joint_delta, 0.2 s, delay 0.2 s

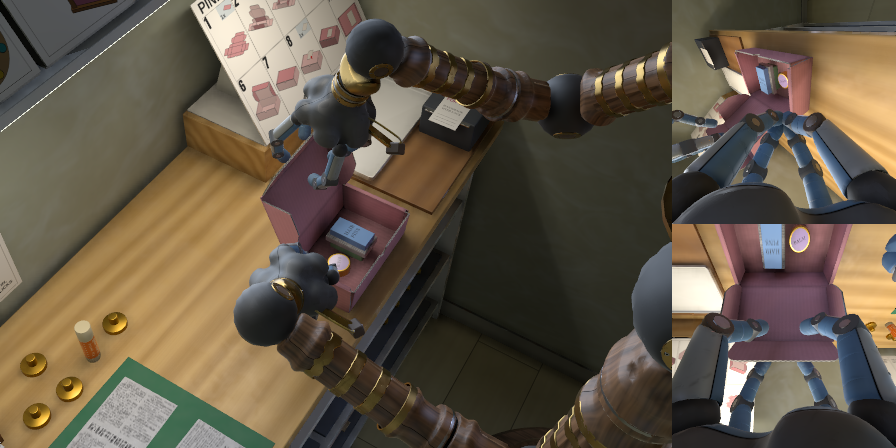R joints 30 38 -65 113 23 -109 0, 683 -66 1027, 36 1 -93, 64 73 25, 67, tips 0 -43 179, 44 0 179, 0 44 179, -43 0 179. L joints 3 1 4 114 48 -99 -35, 582 87 934, 21 -71 -67, -64 41 -65, 0, tips 0 7 179, 9 -2 181, 0 -11 179, -10 -2 180. Torso joints 460. Base. Camera 171 737 1983, 32 -56 -77, -85 -53 4

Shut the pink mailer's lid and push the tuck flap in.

R520483480541498472511501i501500500m500500500r501499499 Lt500475483i463502472m500534474r536501473 B500500500
